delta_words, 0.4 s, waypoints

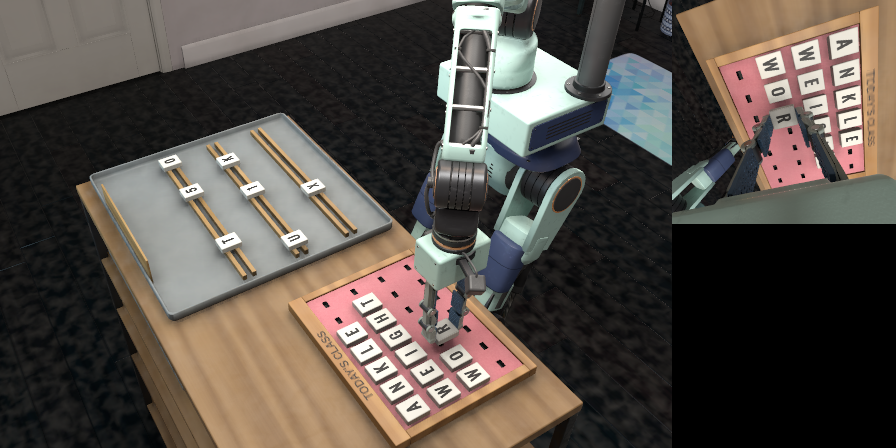R 162 888 771, 0 100 0, -86 0 -52, 41. Base. Camera 957, -1 66 75, 100 1 0

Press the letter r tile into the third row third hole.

R left 1 down 13 away 1 tipaway 0 close 11 B500500500
